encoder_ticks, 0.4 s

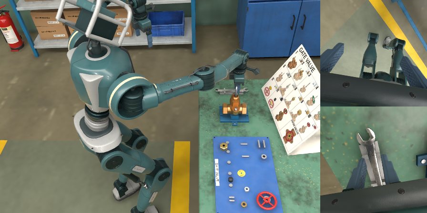R joints 84 10 -108 32 -77 75 58, 634 -180 19, 0 0 -100, -60 -80 0, 30. L joints 111 48 -79 126 -63 102 -98, 314 161 287, 0 0 -100, 0 -100 0, 110. Torso joints 373. Base. Camera -250 -1054 1196, 31 62 -72, 84 -53 -9
3002,2164,820,2412,1173,2901,2707,30,3306,2595,1149,3480,1332,3214,936,110,373,0,0,2048

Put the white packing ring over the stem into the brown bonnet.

3033,2206,818,2499,1169,2907,2744,30,3307,2595,1149,3481,1333,3214,937,110,373,0,0,2048
